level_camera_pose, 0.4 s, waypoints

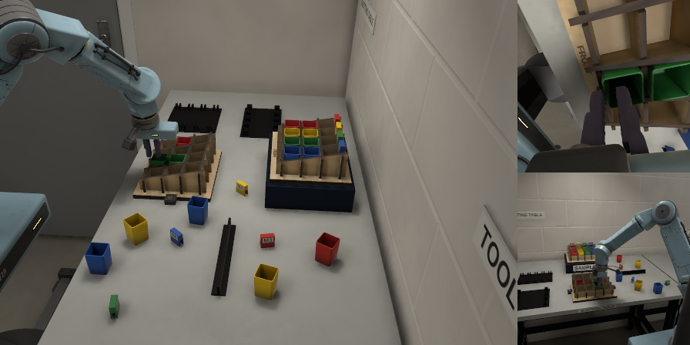R -271 650 1072, 3 100 8, 100 -2 -6, 13. Base. Camera 731, 1 55 83, 100 -2 0
R432662518503600508600498494013 B500500500

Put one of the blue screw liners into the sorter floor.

R430654507502600507600498494013
